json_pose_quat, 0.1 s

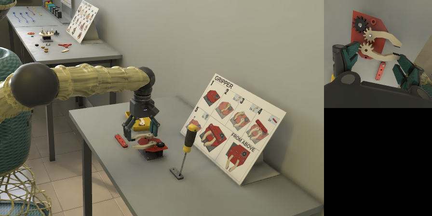R 667 -172 79, 0 0 -100, -92 -39 0, 96. Base. Camera 626 -1440 769, 8 91 -41, 100 -6 7
{"arm": {"position": [0.667, -0.172, 0.079], "rotation": [0.001, -0.833, 0.553, -0.002], "gripper": 0.096}, "base": [0.000, 0.000, 0.000]}

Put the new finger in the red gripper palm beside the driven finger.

{"arm": {"position": [0.667, -0.172, 0.077], "rotation": [0.002, -0.833, 0.553, -0.003], "gripper": 0.087}}
